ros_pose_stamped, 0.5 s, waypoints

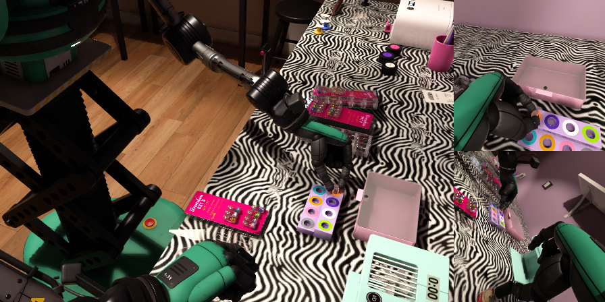R 558 -319 115, 48 32 -82, 24 85 47, 40, tips 15 9 125, 15 84 126, 6 43 74, -10 40 66, -22 40 60. L 640 5 42, 34 -44 -83, -82 -57 -3, 0, tips 15 -35 124, 16 -57 125, 7 -44 65, -10 -42 57, -21 -41 52. Camera 658 -595 614, -28 70 -66, 93 37 0
right_pose: {position: {x: 0.5579, y: -0.3194, z: 0.1146}, orientation: {x: 0.177, y: 0.937, z: 0.209, w: 0.217}}
right_gripper: {position: 0.0395}
right_thumb: {thumb_x: 0.0151, thumb_y: 0.0092, thumb_z: 0.1245}
right_index: {index_x: 0.0151, index_y: 0.0840, index_z: 0.1256}
right_middle: {middle_x: 0.0063, middle_y: 0.0434, middle_z: 0.0742}
right_ring: {ring_x: -0.0103, ring_y: 0.0401, ring_z: 0.0663}
right_little: {little_x: -0.0216, little_y: 0.0396, little_z: 0.0597}
left_pose: {position: {x: 0.6405, y: 0.0047, z: 0.0418}, orientation: {x: 0.846, y: -0.445, z: 0.267, w: 0.122}}
left_gripper: {position: 0.0004}
left_thumb: {thumb_x: 0.0148, thumb_y: -0.0352, thumb_z: 0.1244}
left_index: {index_x: 0.0162, index_y: -0.0571, index_z: 0.1252}
left_middle: {middle_x: 0.0067, middle_y: -0.0441, middle_z: 0.0649}
left_ring: {ring_x: -0.0103, ring_y: -0.0422, ring_z: 0.0574}
left_little: {little_x: -0.0214, little_y: -0.0412, little_z: 0.0520}

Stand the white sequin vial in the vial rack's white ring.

right_pose: {position: {x: 0.5579, y: -0.3192, z: 0.1146}, orientation: {x: 0.176, y: 0.937, z: 0.209, w: 0.217}}
right_gripper: {position: 0.0393}
right_thumb: {thumb_x: 0.0152, thumb_y: 0.0084, thumb_z: 0.1241}
right_index: {index_x: 0.0150, index_y: 0.0845, index_z: 0.1256}
right_middle: {middle_x: 0.0063, middle_y: 0.0434, middle_z: 0.0743}
right_ring: {ring_x: -0.0098, ring_y: 0.0401, ring_z: 0.0662}
right_little: {little_x: -0.0214, little_y: 0.0393, little_z: 0.0591}
left_pose: {position: {x: 0.6405, y: 0.0048, z: 0.0418}, orientation: {x: 0.846, y: -0.445, z: 0.267, w: 0.122}}
left_gripper: {position: 0.0076}
left_thumb: {thumb_x: 0.0148, thumb_y: -0.0309, thumb_z: 0.1244}
left_index: {index_x: 0.0152, index_y: -0.0613, index_z: 0.1251}
left_middle: {middle_x: 0.0067, middle_y: -0.0441, middle_z: 0.0657}
left_ring: {ring_x: -0.0104, ring_y: -0.0426, ring_z: 0.0580}
left_little: {little_x: -0.0212, little_y: -0.0407, little_z: 0.0529}
